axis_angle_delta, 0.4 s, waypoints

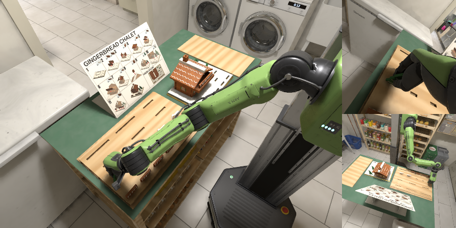R 499 -525 59, 9 0 -100, -2 -100 0, 4, tips 15 34 124, 24 53 126, 6 54 125, -10 40 63. Base. Camera 635 -160 836, -50 -38 -78, -60 80 -1

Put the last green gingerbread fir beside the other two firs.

position: 0.0 0.0 0.4; rotation: -0.44 -0.67 0.60 0.6; gripper: 0.0; thumb: 0.1 1.0 -0.3; index: -0.2 -0.6 -0.2; middle: 0.0 -0.3 -0.1; ring: 0.0 0.0 -0.4
base: 0.0 0.0 0.0
